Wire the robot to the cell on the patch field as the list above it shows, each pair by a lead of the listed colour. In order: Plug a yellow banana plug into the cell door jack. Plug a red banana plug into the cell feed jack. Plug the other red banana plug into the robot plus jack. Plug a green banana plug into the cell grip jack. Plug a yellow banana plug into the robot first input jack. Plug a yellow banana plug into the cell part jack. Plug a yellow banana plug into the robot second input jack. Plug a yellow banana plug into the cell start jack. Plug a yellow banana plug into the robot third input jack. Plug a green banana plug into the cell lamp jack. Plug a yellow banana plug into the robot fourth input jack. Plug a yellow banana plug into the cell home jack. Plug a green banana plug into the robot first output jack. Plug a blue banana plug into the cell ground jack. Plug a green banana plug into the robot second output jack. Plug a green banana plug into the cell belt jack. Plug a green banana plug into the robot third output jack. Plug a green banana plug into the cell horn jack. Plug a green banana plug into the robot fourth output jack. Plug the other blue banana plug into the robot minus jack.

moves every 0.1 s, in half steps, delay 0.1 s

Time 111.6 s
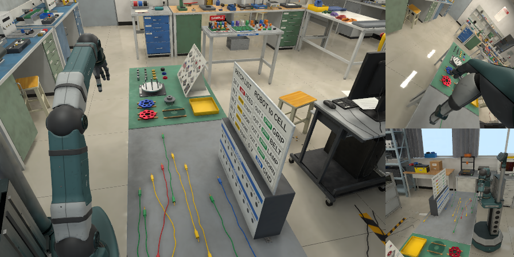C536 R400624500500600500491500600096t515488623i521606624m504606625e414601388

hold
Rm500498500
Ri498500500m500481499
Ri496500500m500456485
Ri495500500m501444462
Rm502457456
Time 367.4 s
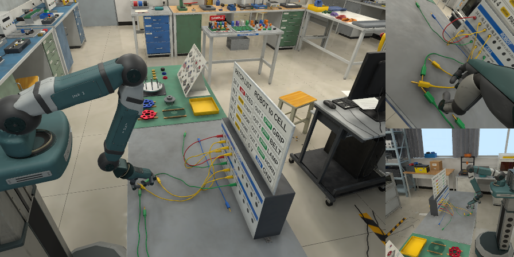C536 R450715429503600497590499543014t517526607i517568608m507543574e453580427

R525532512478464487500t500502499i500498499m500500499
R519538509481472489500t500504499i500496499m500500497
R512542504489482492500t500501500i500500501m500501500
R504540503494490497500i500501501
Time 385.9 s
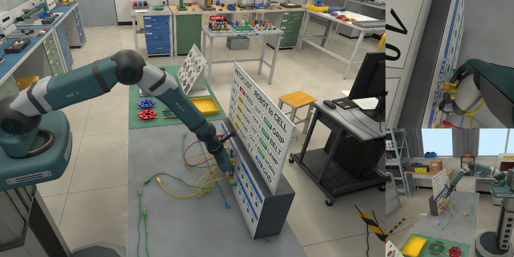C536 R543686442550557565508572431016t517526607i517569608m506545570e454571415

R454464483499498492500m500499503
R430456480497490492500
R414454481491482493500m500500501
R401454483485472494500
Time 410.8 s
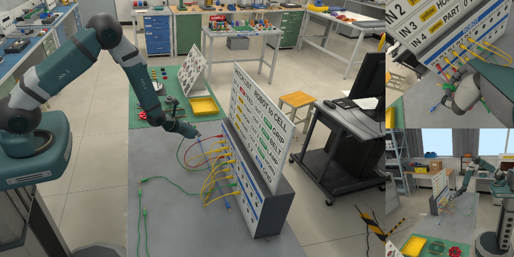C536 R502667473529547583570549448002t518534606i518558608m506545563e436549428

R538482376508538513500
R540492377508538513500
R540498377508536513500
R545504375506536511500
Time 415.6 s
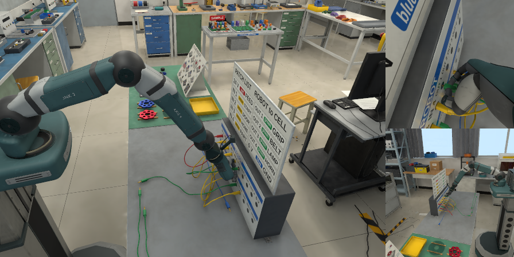C536 R545686431552556565515568429001t517535606i519558608m506545563e455571409

R518498505
R513498506
R509498507
R509498505
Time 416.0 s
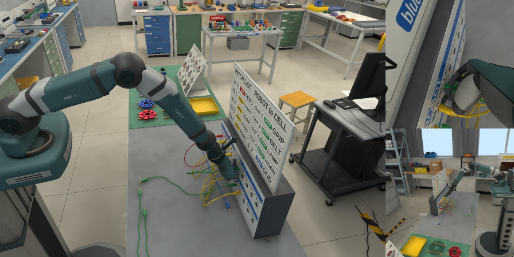C536 R546686431552556565515568429001t518535606i518558608m506545563e455571410

R509496505
R504496503
R500498500
R498498500
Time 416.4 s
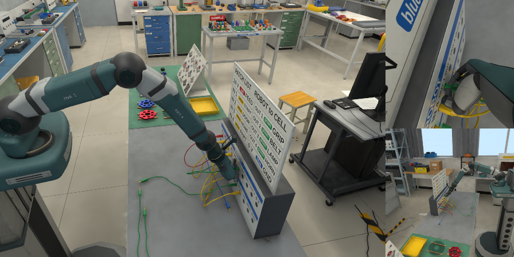C536 R546686431552556565515568429001t518535606i518558608m506545563e455571409

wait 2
Rt502509495i502490494
Rt500501500i500499500
Rt500498500i500502500
Rt500496500i500504500
Rt499490500i499510499m500499502
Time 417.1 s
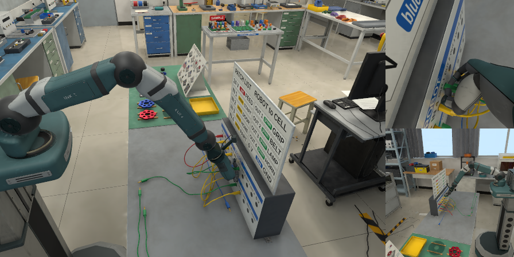C536 R546686431552556565516568429004t518534606i518561609m506545563e455571410

Rt499493500i499509498m500499506
Ri499506499
Ri500501500m500500506
R492494497500500498500m500500506
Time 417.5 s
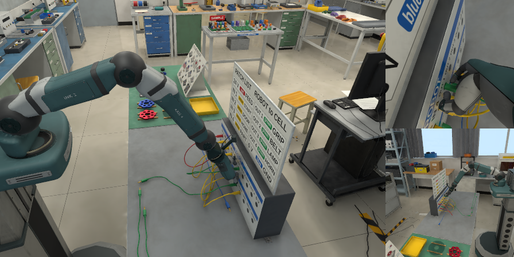C536 R546686432552556565516568429015t517527606i517569608m506544569e455571410

R475480490501500496500i500499500
R453466487499498492500m500500503
R431462490495492491500
R411468501491482491500m500500501
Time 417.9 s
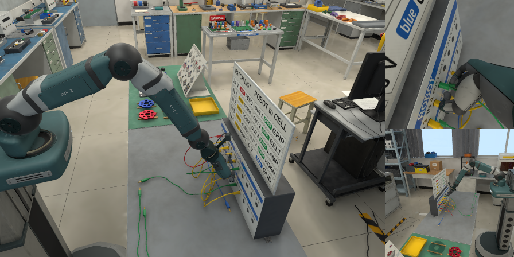C536 R537680429553554565521567428014t517527606i517568608m506544573e451562408

R395476513487474492500
R385482526483468491500
R382484535481462491500
R393488551479456491500
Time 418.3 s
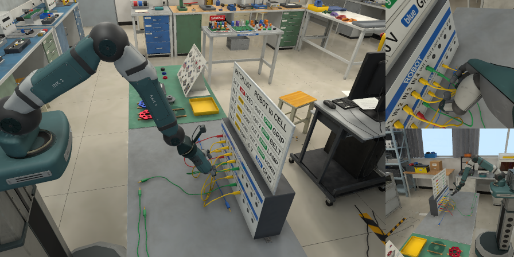C536 R514676433542558569540557428014t517527606i517568608m506544574e444550410

R418496575479452489500
R451504598480450487500
R483510617480448485500
R502510626482448483500
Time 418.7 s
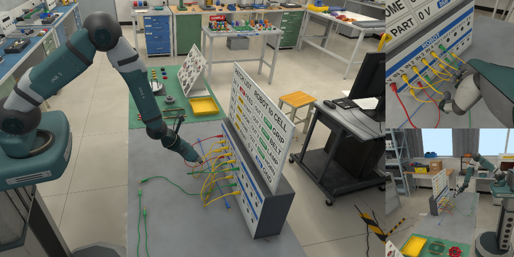C536 R502676450523566572568542440014t517527606i517568608m506544574e441549419

R505508630483448481500
R501506634483448479500
R498504635483450479500
R498508635485452478500
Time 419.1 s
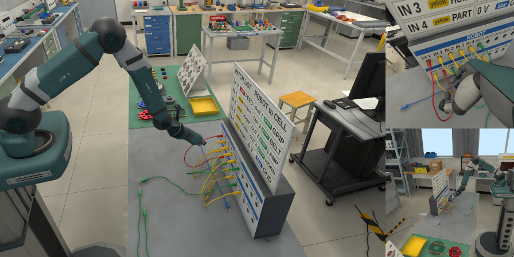C536 R502678476507573568590524465014t517527606i517568608m506544574e439555431

R497522627485454478500
R502540611487460480500
R509562588488470482500
R515582565494480487500
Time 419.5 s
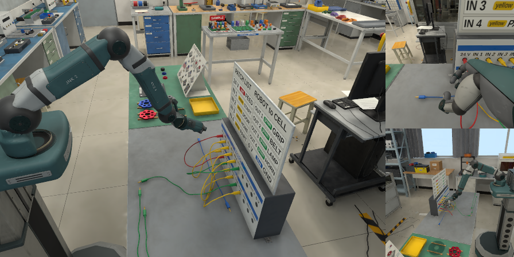C536 R503686499499580561599508490014t517527606i517568608m506544574e440567442

R522598544496488489500
R528604528497492492500
R529602520497494493500
R528590514497496495500
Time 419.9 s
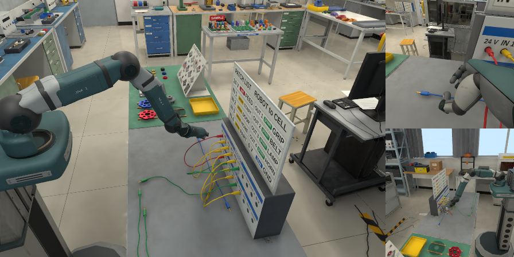C536 R508706506499582558600502498014t517527606i517568608m506544574e444589447

R525568510499498496500
R519542505
R512518500500500498500
R505506497
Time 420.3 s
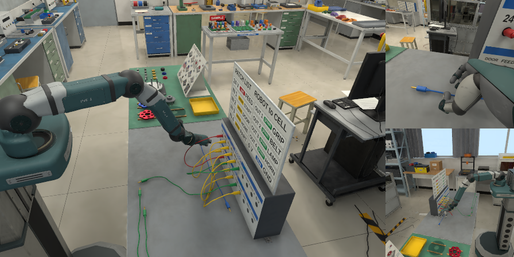C536 R511716508500582557600500499014t517527606i517568608m506544574e444600447

hold
hold
hold
R499508520500498500500t500502500i500497500
R498516542500494500500i500498499
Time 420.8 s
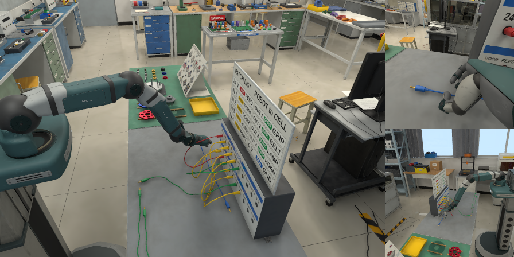C536 R511716508500582557600500499014t517527606i517568608m506544574e444602447

R496524554500494500500t500501500i500499500
R498524552500494500500t500502499i500498499m500500499
R497522546500494500500t500499500i500500501m500500501
R500520540500494498500t500501500i500498500m500500499
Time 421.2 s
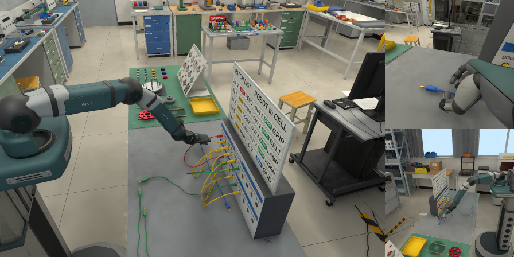C536 R511721518497582557600501504011t517529606i517566607m506544574e441612450

R501522533t500499501i500500501m500500501
R502526529500498500500
R501524522500498500500
R499518518
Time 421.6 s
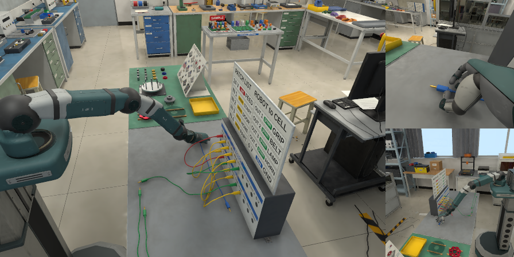C536 R511726525496582556600501507011t517528606i517566608m506544574e438622450

R499510510
R498510502500500500500
R498508500
hold
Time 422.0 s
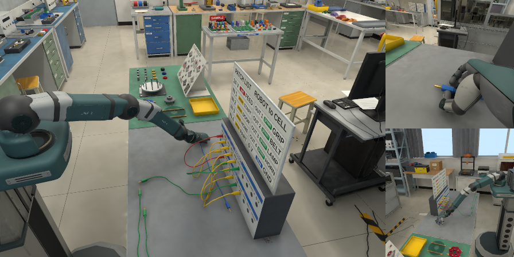C536 R511727527496582557600500508011t517529606i518565608m506544575e437625450

Rt500504500i500495500
hold
Rt500504500
R498506500t500503500i501496500
R496504499i500496501
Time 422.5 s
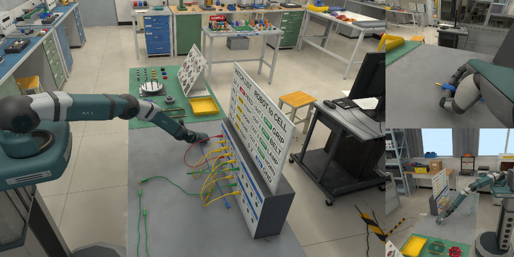C536 R511727527496582557600500508005t518532606i518561607m506544575e437625450

R496504499500500500500t499502501i500496501
R498506498502502500500t500498500i499500500
R496506497508506501500t500503498i501496498m500500498
R496508497516510500500t501508496i502492496m500500497
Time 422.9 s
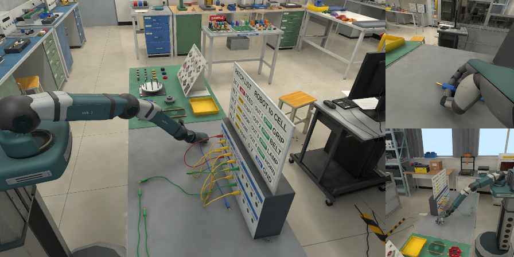C536 R510727527496581558600500507003t518533606i518558608m506544575e437625450

R498506498520512501500t501511495i502490495m500500497
R498506498518512503500m500500497
Ri501490495m500500497
R498506498504502501500m500500497
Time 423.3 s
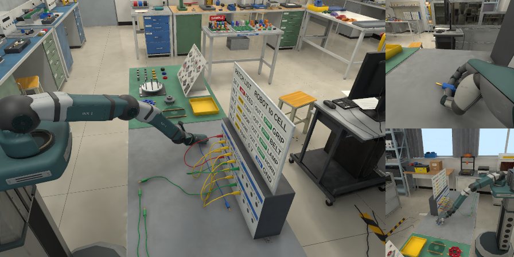C536 R510727527500574567600500500002t518534606i519557607m506544571e437626450

Rm500500497
R498506498
Rt500511495m500500497
R498500498502502502500
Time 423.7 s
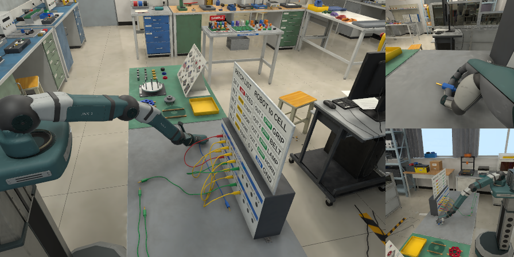C536 R510727527501573568600499499002t518534606i518557607m506544568e437626450

R498486498505504505500m500500497
R498466498509508505500
R498450498513510506500t501507497i502492496m500500497
R499444496515512508500t500504498i501495497
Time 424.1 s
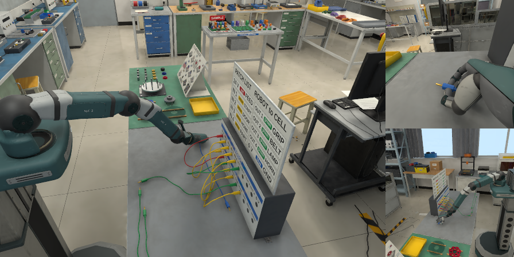C536 R510721527502569572600503495001t518534606i518558608m507544565e438618451

R498452498513510508500m500501498
R498464500509508505500i501494497
R498482500i501495497
hold
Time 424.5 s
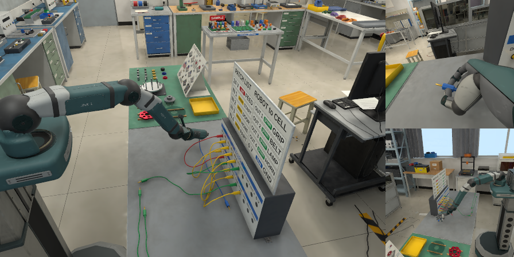C536 R510713527503564577599507490002t518534606i519557608m507545563e440610452

R500498500500500500500
hold
R500496500502502502500
R497476493511510510500
R494452487522520517500
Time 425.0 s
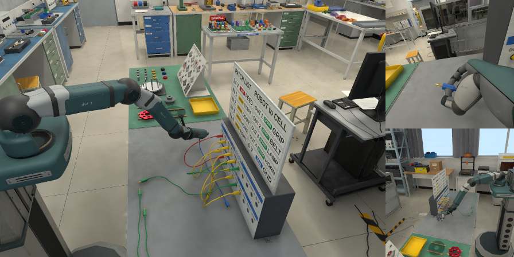C536 R510712527503563577599509489002t517534606i519558608m507545563e440607452

R493430481531526525500
R493420479534530527500t501506498i501494497
R497410479538532530500t501507497i501493496
R497406481538532530500t501508497i501492496
